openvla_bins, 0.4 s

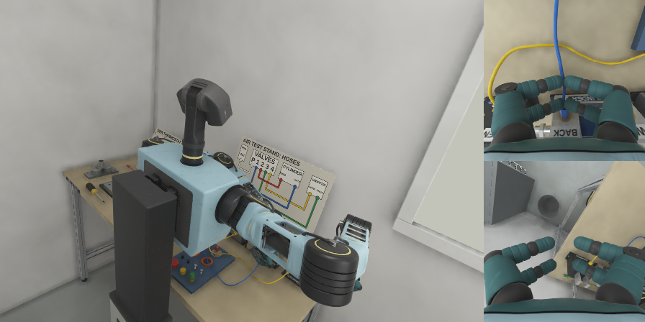R 278 387 835, -15 91 39, -97 -22 14, 22, tips 19 -19 109, 19 19 109, -19 19 109, -19 -19 109. L 86 421 1129, -11 89 43, -70 -38 60, 0, tips 19 7 110, 19 -8 109, -19 -6 109, -19 7 109. Base. Camera 856, 15 -91 -39

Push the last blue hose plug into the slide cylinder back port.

128 128 128 128 128 128 51 128 128 128 128 128 128 128 128 128 128 128 128 127 129 126 128 128 128 0 128 129 129 128 126 129 128 126 130 128 130 129 128 128 128
